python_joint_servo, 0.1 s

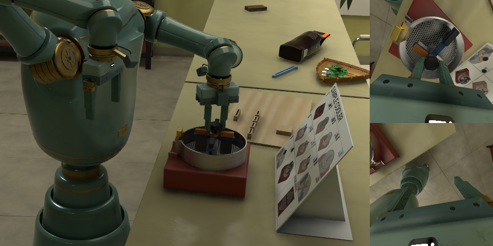R joints 30 141 -5 136 164 -85 50, 280 -338 309, 0 0 -100, 0 -100 0, 110. L joints 86 6 -70 91 129 -139 -96, 459 -22 168, 0 0 -100, 76 65 0, 34. Torso joints 295. Base. Camera 958 -1521 897, -33 84 -42, 92 39 5
right.servo_j([0.518, 2.463, -0.095, 2.379, 2.859, -1.475, 0.865])
right.gripper.move(0.110)
left.servo_j([1.494, 0.099, -1.217, 1.583, 2.257, -2.425, -1.678])
left.gripper.move(0.034)
torso.move(0.295)
base.move(0.000, 0.000, 0.000)

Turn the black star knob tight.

right.servo_j([0.517, 2.463, -0.095, 2.381, 2.856, -1.473, 0.866])
left.servo_j([1.483, 0.094, -1.206, 1.584, 2.264, -2.447, -2.106])
left.gripper.move(0.000)
